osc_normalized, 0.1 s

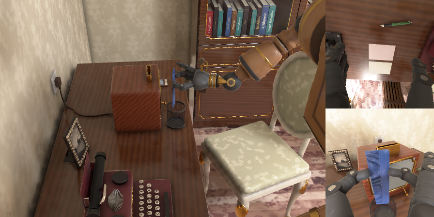R 460 -637 235, 95 -30 -9, -30 -95 0, 32, tips 0 -27 129, 23 89 140, 0 23 131, -23 87 141. L 699 237 215, 0 0 -100, 0 -100 0, 126, tips 0 76 145, 23 -74 147, 0 -74 147, -23 -74 147. Camera 556 582 1011, -3 -80 -60, -100 5 -2

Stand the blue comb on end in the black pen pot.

[0.020, -0.001, -0.092, 0.000, 0.016, 0.041, 0.72, 0.000, 0.000, 0.000, 0.000, 0.000, 0.000, 0.000, 0.006, 0.003, 0.000, 0.000, 0.000, 0.000, 0.000, 0.000, 0.000, 0.000, 0.000, -1.00, 0.000, 0.000, 0.000, 0.000, 0.000, 0.000, 0.000, 0.000, 0.000, 0.000, 0.000, 0.000]
